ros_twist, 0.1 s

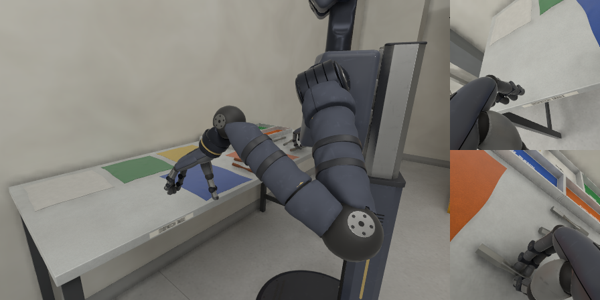R 204 -533 823, 0 0 -100, 90 -44 0, 4, tips 15 37 124, 23 56 125, 6 55 125, -10 41 57, -22 41 52. L 349 357 916, 0 0 -100, -100 0 0, 96, tips 15 12 123, 21 -106 124, 4 -106 125, -13 -107 122, -28 -104 102. Base. Camera 32 875 1211, 39 -87 -29, -91 -41 0

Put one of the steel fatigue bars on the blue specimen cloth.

right_twist: {linear: {x: 0.009, y: 0.002, z: 0.049}, angular: {x: 0.00, y: 0.00, z: 0.00}}
right_gripper: {position: 0.000}
right_thumb: {thumb_x: 0.000, thumb_y: 0.000, thumb_z: 0.000}
right_index: {index_x: 0.000, index_y: 0.000, index_z: 0.000}
right_middle: {middle_x: 0.000, middle_y: 0.000, middle_z: 0.000}
right_ring: {ring_x: 0.000, ring_y: 0.000, ring_z: 0.000}
right_little: {little_x: 0.000, little_y: 0.000, little_z: 0.000}
left_twist: {linear: {x: 0.000, y: 0.000, z: 0.000}, angular: {x: 0.00, y: 0.00, z: 0.00}}
left_gripper: {position: 0.096}
left_thumb: {thumb_x: 0.000, thumb_y: 0.000, thumb_z: 0.000}
left_index: {index_x: 0.000, index_y: 0.000, index_z: 0.000}
left_middle: {middle_x: 0.000, middle_y: 0.000, middle_z: 0.000}
left_ring: {ring_x: 0.000, ring_y: 0.000, ring_z: 0.000}
left_little: {little_x: 0.000, little_y: 0.000, little_z: 0.000}
cmd_vel: {linear: {x: 0.000, y: 0.000}, angular: {z: 0.00}}
